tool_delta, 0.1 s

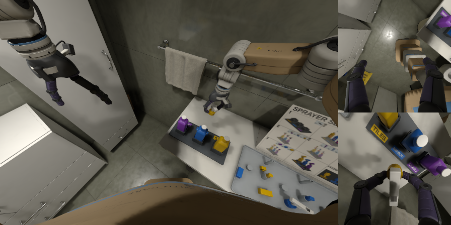R 235 487 385, 0 100 0, -99 0 -16, 28, tips 0 -23 146, 0 22 146. L -268 260 242, 0 100 0, 100 0 3, 126, tips 0 75 146, 0 -74 147. Base. Camera 686, 0 79 61, 100 0 0

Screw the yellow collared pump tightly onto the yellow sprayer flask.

R499500499500500501485t500514495i500480493 L500500500 B500500500
